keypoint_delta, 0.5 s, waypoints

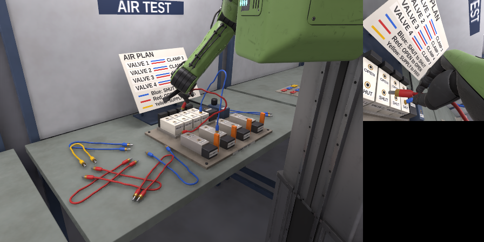R 23 314 969, 34 79 51, -36 -39 85, 0, tips 19 37 125, 21 56 126, 6 32 90, -10 40 107. Base. Camera 1361, 0 39 92, 100 0 0

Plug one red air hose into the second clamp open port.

R530523509540475501536479501t500503499i500498499m500501502r500498498 B500500500
